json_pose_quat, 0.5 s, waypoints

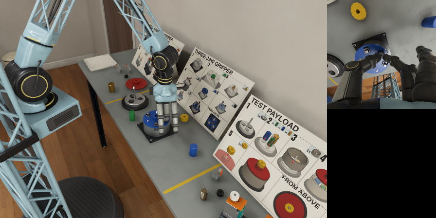R 423 -372 103, 0 0 -100, -67 -74 1, 3, tips 0 -13 174, 30 100 174, 0 13 176, -30 99 174. Camera -239 -891 784, 62 49 -61, 63 -78 0
{"arm": {"position": [0.423, -0.372, 0.103], "rotation": [0.003, 0.933, -0.359, -0.001], "gripper": 0.003, "thumb": [0.000, -0.013, 0.174], "index": [0.030, 0.100, 0.174], "middle": [0.000, 0.013, 0.176], "ring": [-0.030, 0.099, 0.174]}}

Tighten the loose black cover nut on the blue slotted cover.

{"arm": {"position": [0.423, -0.370, 0.099], "rotation": [0.001, 0.834, -0.552, -0.001], "gripper": 0.000, "thumb": [0.000, -0.007, 0.171], "index": [0.030, 0.095, 0.176], "middle": [0.000, -0.002, 0.169], "ring": [-0.030, 0.096, 0.176]}}
